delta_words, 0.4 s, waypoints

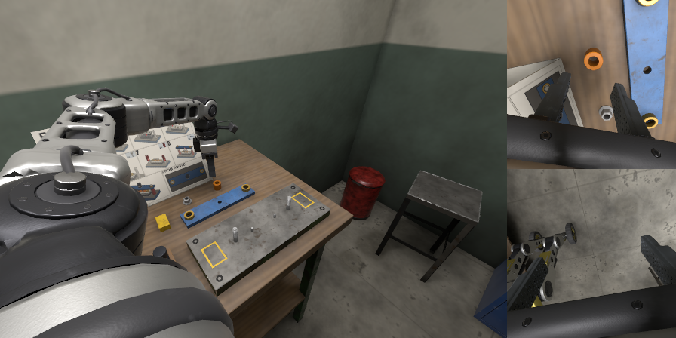R 493 151 -286, 0 100 0, 62 0 -79, 110. L -141 431 606, 0 100 0, 21 0 -98, 48. Base. Head 52 36. Camera 520, 0 58 81, 100 0 0

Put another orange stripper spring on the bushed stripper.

R right 0 L right 1 down 4 tipaway 0 close 7 B500500500 E500500
